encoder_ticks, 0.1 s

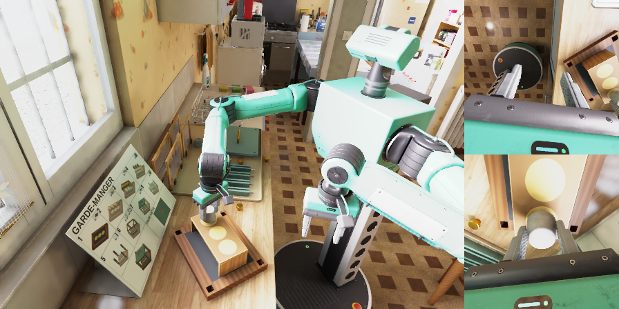R joints 84 14 -86 79 -100 95 134, 646 -18 135, 3 -8 -100, 94 35 0, 45. L joints 97 62 -77 118 -78 105 -72, 484 303 298, 0 -1 -100, 77 -64 0, 63. Torso joints 731. Base. Camera 896 623 837, -37 -74 -56, -90 43 4
3000,2210,1070,2952,909,3126,3574,45,3149,2754,1169,3391,1162,3238,1234,63,731,0,0,2048

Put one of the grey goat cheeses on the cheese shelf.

2992,2211,1066,2952,902,3118,3575,39,3149,2754,1169,3391,1162,3238,1235,63,731,0,0,2048
